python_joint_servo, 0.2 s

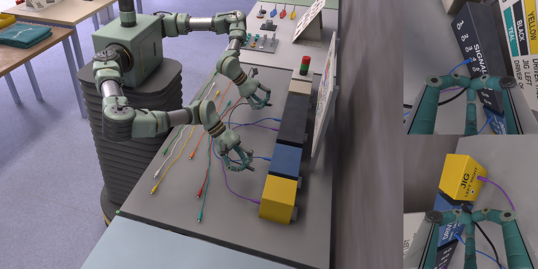R joints 92 58 -102 111 63 -75 -80, 619 -346 110, 71 -13 -70, -68 14 -72, 2, tips 0 -7 130, 10 5 133, -9 4 133. L joints 98 12 -106 101 84 -104 -38, 609 36 123, 68 16 -72, 70 18 70, 2, tips 0 7 130, 9 -4 133, -9 -4 133. Torso joints 349. Base. Camera 733 -1167 896, -25 74 -62, 95 32 1
right.servo_j([1.611, 1.019, -1.780, 1.932, 1.098, -1.309, -1.398])
right.gripper.move(0.002)
right.move_thumb(0.000, -0.007, 0.130)
right.move_index(0.010, 0.005, 0.133)
right.move_middle(-0.009, 0.004, 0.133)
left.servo_j([1.713, 0.215, -1.852, 1.769, 1.468, -1.813, -0.669])
left.gripper.move(0.002)
left.move_thumb(0.000, 0.007, 0.130)
left.move_index(0.009, -0.004, 0.133)
left.move_middle(-0.009, -0.004, 0.133)
torso.move(0.349)
base.move(0.000, 0.000, 0.000)

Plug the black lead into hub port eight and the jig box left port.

right.servo_j([1.548, 1.081, -1.782, 1.866, 0.986, -1.065, -1.629])
right.gripper.move(0.000)
right.move_thumb(0.000, -0.005, 0.129)
right.move_index(0.001, 0.000, 0.127)
right.move_middle(0.000, 0.000, 0.127)
left.servo_j([1.641, 0.104, -1.831, 1.644, 1.355, -1.727, -0.804])
left.gripper.move(0.000)
left.move_thumb(0.000, 0.003, 0.128)
left.move_index(-0.002, 0.001, 0.125)
left.move_middle(0.002, 0.001, 0.125)
